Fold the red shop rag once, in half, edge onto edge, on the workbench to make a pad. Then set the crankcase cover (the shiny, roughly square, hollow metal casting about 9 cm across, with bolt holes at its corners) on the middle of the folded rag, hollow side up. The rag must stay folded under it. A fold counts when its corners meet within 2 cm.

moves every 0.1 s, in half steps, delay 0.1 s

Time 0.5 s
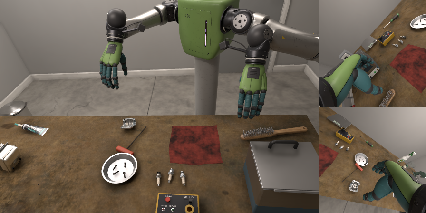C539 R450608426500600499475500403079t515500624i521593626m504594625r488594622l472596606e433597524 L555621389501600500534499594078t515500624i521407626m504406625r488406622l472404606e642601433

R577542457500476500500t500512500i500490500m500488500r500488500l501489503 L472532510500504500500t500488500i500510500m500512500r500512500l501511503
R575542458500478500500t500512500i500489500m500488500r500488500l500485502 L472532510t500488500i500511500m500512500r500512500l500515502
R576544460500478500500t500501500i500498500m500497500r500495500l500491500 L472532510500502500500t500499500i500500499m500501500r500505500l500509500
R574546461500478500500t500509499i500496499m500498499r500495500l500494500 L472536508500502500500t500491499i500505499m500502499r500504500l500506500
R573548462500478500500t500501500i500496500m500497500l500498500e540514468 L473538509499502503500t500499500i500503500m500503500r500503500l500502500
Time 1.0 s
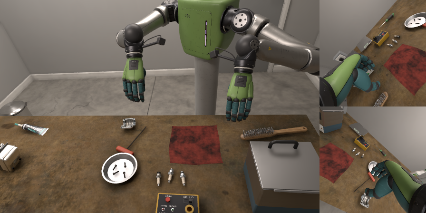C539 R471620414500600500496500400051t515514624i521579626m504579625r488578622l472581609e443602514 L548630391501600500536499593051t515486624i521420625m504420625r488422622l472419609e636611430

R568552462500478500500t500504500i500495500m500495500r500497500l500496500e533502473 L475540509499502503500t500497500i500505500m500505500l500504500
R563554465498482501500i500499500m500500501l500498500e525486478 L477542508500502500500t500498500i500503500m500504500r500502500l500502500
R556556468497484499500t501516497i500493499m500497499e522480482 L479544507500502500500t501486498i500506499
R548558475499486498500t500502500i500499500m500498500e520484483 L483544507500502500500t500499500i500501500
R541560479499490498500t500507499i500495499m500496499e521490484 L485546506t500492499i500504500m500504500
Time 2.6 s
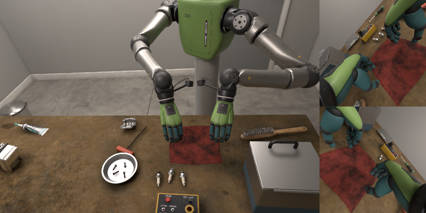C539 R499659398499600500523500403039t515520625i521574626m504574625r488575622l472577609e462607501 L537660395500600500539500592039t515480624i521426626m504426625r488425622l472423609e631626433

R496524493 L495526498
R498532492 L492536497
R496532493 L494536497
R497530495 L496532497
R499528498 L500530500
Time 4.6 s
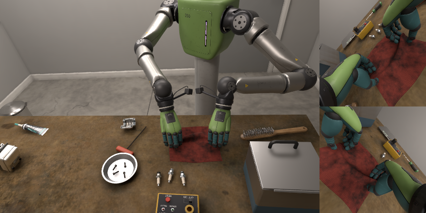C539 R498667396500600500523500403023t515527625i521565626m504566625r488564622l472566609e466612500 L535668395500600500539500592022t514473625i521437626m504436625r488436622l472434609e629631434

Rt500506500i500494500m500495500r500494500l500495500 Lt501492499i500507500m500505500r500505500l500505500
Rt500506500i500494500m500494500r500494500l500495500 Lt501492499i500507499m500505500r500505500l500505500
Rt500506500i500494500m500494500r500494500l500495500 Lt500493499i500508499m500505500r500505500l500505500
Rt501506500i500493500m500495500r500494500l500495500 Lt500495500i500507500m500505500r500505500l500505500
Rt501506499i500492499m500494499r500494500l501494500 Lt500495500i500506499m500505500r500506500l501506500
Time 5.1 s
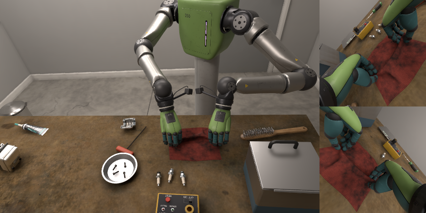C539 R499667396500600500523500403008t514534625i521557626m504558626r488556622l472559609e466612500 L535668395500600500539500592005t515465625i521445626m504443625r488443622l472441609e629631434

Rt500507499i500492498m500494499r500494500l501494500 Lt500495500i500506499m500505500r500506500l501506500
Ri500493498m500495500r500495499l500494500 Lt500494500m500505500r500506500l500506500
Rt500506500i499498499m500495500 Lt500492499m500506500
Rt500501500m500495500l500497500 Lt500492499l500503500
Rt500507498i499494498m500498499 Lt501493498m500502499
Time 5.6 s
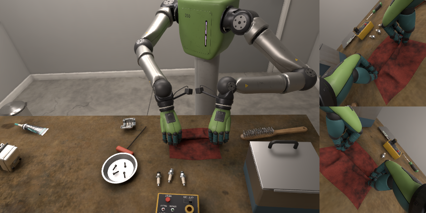C539 R499667396500600500523500403000t515540625i522553626m504551626r487547621l472550609e466612500 L535668395500600500539500592000t514461626i522451625m504450626r487452622l472450609e629631434

Rt501514495i499490497m500497498 Lt501486495i499506498m500504498
Rt502521492i499487495m501495497 Lt502480492i498509496m500505497
R496498500 L503500501t502480492i498510496m501506497
R496486500i498487495 L503486501
R497472499m500495497 L502472499
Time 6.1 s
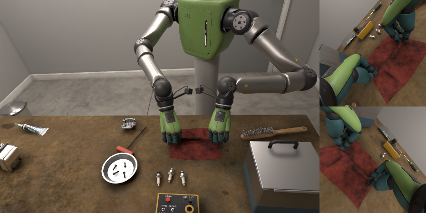C539 R498667396500600500523500403000t515541625i522553626m505550626r487547621l472549609e465611500 L535668395500600500539500592000t513456624i520450626m504451626r488453622l472451609e629631434

R500464500e492476497 L500464500
R502464499e492474497 L500464500
R503468501 L498468501
R500478500 L500478500
L500490500t502499500i501501500m500499499r500496500l500496500
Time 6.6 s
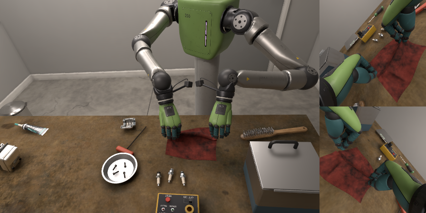C539 R498658396500600500523500403000t515540625i520553626m504550626r487547621l472549609e464606500 L535659395500600500539500592000t513456624i520450626m504451626r488453622l472451609e629628432

R500498500
Lt502498499
Lt502494498i500504498m500501499
Lt501496499i500503499
hold
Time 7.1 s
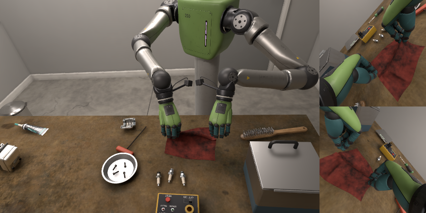C539 R498658396500600500523500403000t515540625i520553626m504550626r487547621l472549609e463606500 L536659395500600500539500592000t514456624i521449626m504450625r488449622l472448609e629628432

Lt501498499
Li500502499m500501500
hold
Li499502499
Lt501497499i499503499m500501499
hold
Li500503499
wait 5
Li500502499
hold
hold
Lt500501499i500499500m500499500r500498500l500497500
Lt500509500i500492501m500492500r500492500l500494500
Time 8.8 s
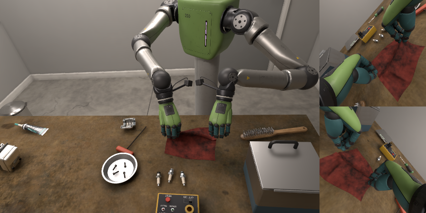C539 R498658396500600500523500403000t515540625i520553626m504550626r487547621l472549609e463606500 L536659395500600500539500592000t514456624i522448626m504450625r488449622l472447609e629628432

Lt500517500i501488500m500485500r500485500l499486500
Lt500517501i499486500m500486500l500487500
Lt500510500m500491500r500491500
Lt500504500l501495500
hold
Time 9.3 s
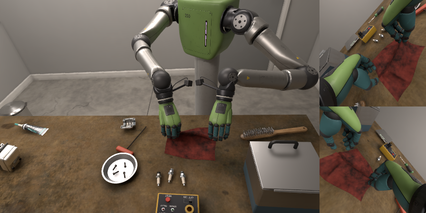C539 R498658396500600500523500403000t515540625i520553626m504550626r487547621l472549609e463606500 L536659395500600500539500592025t514474624i522433626m504434625r487434622l472432609e629628432

hold
L491510500t501499500i500501499
L481524503
L481530503
L488532502
L494534501
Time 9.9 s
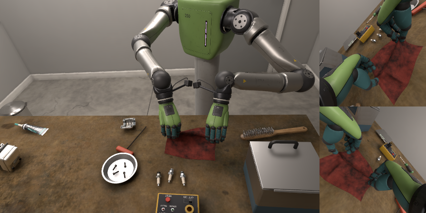C539 R498658396500600500523500403000t515540625i520553626m504550626r487547621l472549609e463606500 L533663395500600500539500592026t515474624i521433625m504433625r487432622l473430610e626631432

L497532499t500502500i500498500m500497500r500498500l500498500
L500522500t500508500i500492500m500492500r500492500l500492500
Lt500511500i500490500m500490500r500490500l500490500
Lt500511501i500490501m500490501
Lt500509501i499493501m500493501
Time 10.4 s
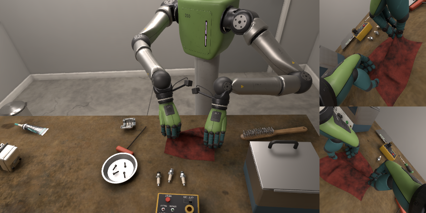C539 R498658396500600500523500403000t515540625i520553626m504550626r487547621l472549609e463606500 L532668396500600500539500592037t515479624i521426625m504427625r487425622l472423610e626634434

Li499495500m500495500
Lt500505500m500496500
Li500498500
Lt500503500m500497500l500499500
Lt500494500i500503500m500501500r500503500l500503500
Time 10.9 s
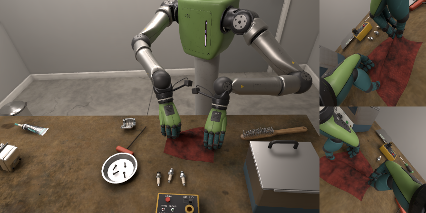C539 R498658396500600500523500403000t515540625i520553626m504550626r487547621l472549609e463606500 L532668395500600500539500592051t515485624i520419625m504419625r487421622l472420610e626634433

Lt500487499i500506500m500503500
Lt501481497i500509499m500505500
Li500508499m500505499r500503500l500502500
Lt500494499i500506499m500505500r500505500l500504500
Lt500501501r500505500l500505500
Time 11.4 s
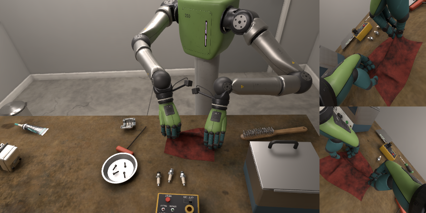C539 R498658396500600500523500403000t515540625i520553626m504550626r487547621l472549609e463606500 L532669395500600500539500592026t516467622i520428625m504424624r487426622l472423610e626634434

Lt499504502i500501501m500503501r500504500l500505500
Lt499504502r500503500
Lr500503500l500503500
Li501500500m500502500r500503500l500503500
Lt500502500r500503500l500503500
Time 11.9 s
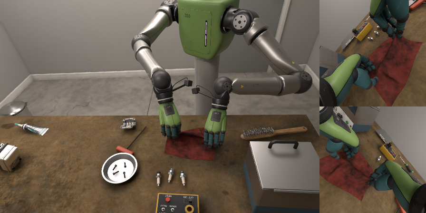C539 R498658396500600500523500403000t515540625i520553626m504550626r487547621l472549609e463606500 L532668395500600499539501592027t515471624i520430625m504428625r487432622l472430610e626634434

L501506502500500500500
L501508502496500502500t500501500i500501500m500501500
Lt500496499i500504500m500502500
Lt501489498i500507499m500504500
Lt501486496i500507498m500504499
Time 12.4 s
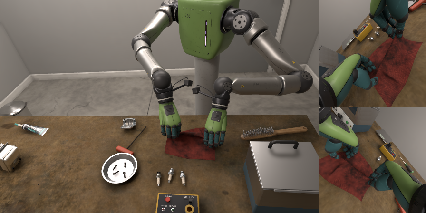C539 R498658396500600500523500403000t515540625i520553626m504550626r487547621l472549609e463606499 L532669396499600498539502592023t515469623i521432625m504430625r487434622l472432610e626634434

L501506502t501489497i499506498m500504499r500502500l500502500
L501494502502500499500t501493498i499505499m500504499l500503500
L503478501504500498500m500503500r500502500
L506466499t500498500r500502500l500502500
L510462497502500499500t500498500i500502500m500502500r500503500l500502500
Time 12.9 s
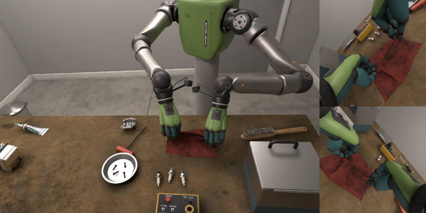C539 R498658396500600500523500403000t515540625i520553626m504550626r487547621l472549609e463606500 L532666396500600499539501592002t517456620i520440623m504436624r488437622l472435610e626633433

L514464497t500497500i500503500m500502500l500502500
L514468497t500497499m500502500r500502500l500502500
L511480499t500496499i500504499m500502500r500502500l500502500
Li500505499m500503500r500502500l501502500
L500500500t500496499r500502500l501502500
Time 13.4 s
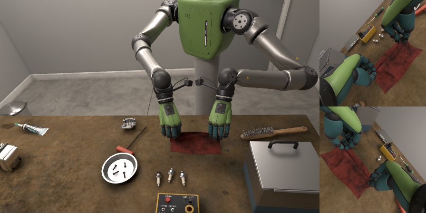C539 R498658396500600500523500403000t515540625i520553626m504550626r487547621l472549609e463606499 L535658395500600500539500592000t517455620i520440624m504439624r488440622l472438610e628629432

Lt500495498
Li500506498m500502500r500502500l500502500
R498492505503500501500 L501492506504500500500t500494498
R500472521509500500500 L502472521509500500500i500507498
R503454539513500500500 L503454539513500500500r500501500l500501500
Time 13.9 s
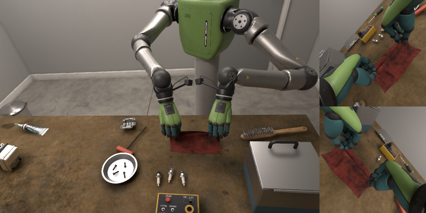C539 R498656397500600502523502403000t515540625i520553626m504550626r487547621l472549609e463605499 L535657396500600502539498592000t517455621i521440624m504442624r488443622l473441610e628628432

R502446555515500499500 L502446555515500499500t500494498m500502500
R501448563517500498500 L503450562517500498500r500501500
R503458566517500498500 L503460566517500498500t500493497l500501500
R504472568518500500500e467474519 L503472566517500498500i499508497m500502499r500501500e491492491
R504486568518500500500e470482520 L503486566518500500500e501484493
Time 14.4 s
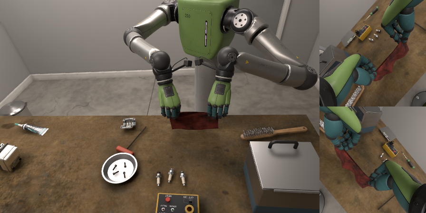C539 R500645411501599514523514404000t515540625i520553626m504550626r487547621l472549609e454598504 L536645410501599514538486591000t517454621i521440625m504443624r488444622l473442610e626626429

R505496565517500498500e472492519 L503498566518500500500e508478494
R506502567517498498500 L503502566517500498500e508474494
R504502568518498500500 L503500566517500498500i500508498e506476495
R503500566518500500500 L505500565518500500500e503488496
R505500565517500498500 L504502563518500500500e503486496
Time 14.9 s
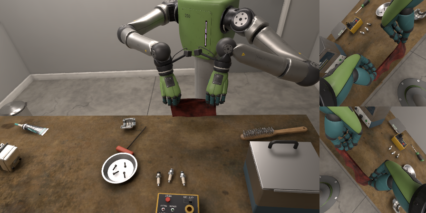C539 R501643430502596529523528407000t515541625i520553626m504550626r487547621l472549609e446596510 L538644429502596529538472588000t517455621i521440625m504443624r488445622l472443610e627620427

R503502566519500497500 L503502566517502498500t500492497i500508497r500501500l500501500e499486494
R503502562520500499500 L503500562517502498500
R505500547518500500500 L502500546518500500500
R503506528513500500500 L502506526515500499500
R501518506 L501520506
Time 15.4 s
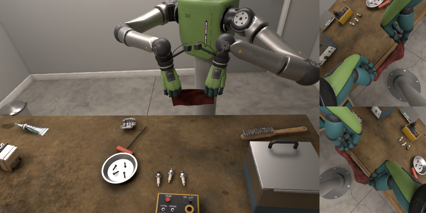C539 R503643448503589545523543413000t515541625i520553626m504550626r487547621l472549609e442595514 L539644447504589545538457582000t517455621i521441625m504443624r488446622l472443610e626619426

R499532489 L499532489
R499540476497500499500 L499540476496500502500
R498540462493500499500 L498540462492500502500
R497528443489500501500 L499528442488500499500
R495518426487500500500 L496516423485498501500
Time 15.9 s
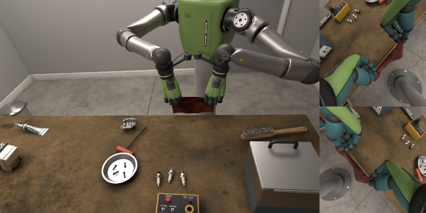C539 R502652442504590544524541412000t515541625i520553626m504550626r487547621l472549609e444600512 L539653441504590543538458583000t517455621i521441625m504443624r488446622l472444610e630619429

R494510415485500501500 L496510414485498501500
R495510412483500502500e544500468 L496510412485500501500
R494518415483500502500e545502470 L497516416485500501500e499508503
R495526426485500501500 L497526425483500502500e498516505
R495536444485500501500 L497536443485500501500e501514506
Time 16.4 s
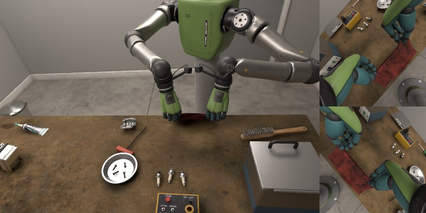C539 R500656419503595531523530407000t515541625i520553626m504550626r487547621l472549609e455602504 L537657418503595531538470587000t517454621i521441625m504443624r488446622l472444610e630619429

R496538459485500501500 L499536460485500501500
R498532474487500500500 L499530476487500500500
R499524485489500501500 L499524485491500500500
R496514493 L498516492
R498508496 L501508497
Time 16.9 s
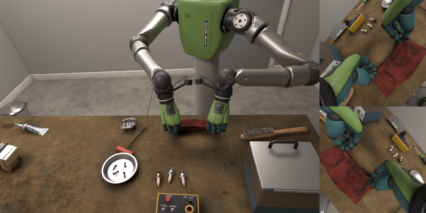C539 R500664410502598521523520405000t515541625i520553626m504550626r487547621l472549609e460607501 L536665409502598522539479590000t517454621i521441625m504443624r488446622l472444610e630622430

hold
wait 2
Rt502518493i500488496m500496498r500501501l500501500 L500500500t500493498r500499500
Rt501508496i500496498m500502499r499507501l499507501 Lt499501500i499503499m500498500r500496500l500496500
Rt501494499i500507499m500511500r500514501l498514501 Lt499512502i500497500m500493501r500492500l499491500
Rt500488500i500513500m500511500r500516500l500519500 Lt498517502i500494500m500492501r500492499l501493500
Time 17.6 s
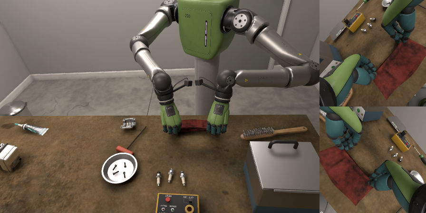C539 R499665410502598521523520405000t515540625i521552626m504551625r487549622l472551610e461608501 L536666409502598521539480590000t517455622i521440625m504443624r488444622l472443610e631623431

Rt501486500i500515499m500512500l501512499 Lt499515502m500494501r500492500l501493500
Rt500492500i500509499r500506499 Ll500495500
Ri500502499l501501499
hold
R500494500t500496500i500504500m500504500r500505500l500505500 L500494500498500501500
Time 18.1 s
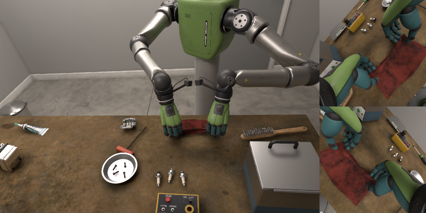C539 R499665410502598521523520405023t515528624i521566625m504566625r487566621l472568609e461608501 L536666409502598521539480590022t515472624i521435625m504435625r488434622l472432610e631622431

R501478497496500500500 L499478498494500501500
R495460498491502500500t500496500i500504500m500504500r500504500l500505500 L505460497491498500500t500505500i500495500m500495500r500495500l500496500
R482450500491504500500t500492500i500507500m500508500r500508500l500508500 L519448497491498500500t500510500i500489500m500489500r500490500l500490500
R467448506492508502500t500487500i500512500m500513500r500512500l500512500 L539446502493500499500t500515500i500485500m500485500r500489500l500486500
R445456515492514502500t500484500i500516500m500516500r500514501l500515500 L566454506493498499500t500515500i500485500m500485500r500488500l501486500
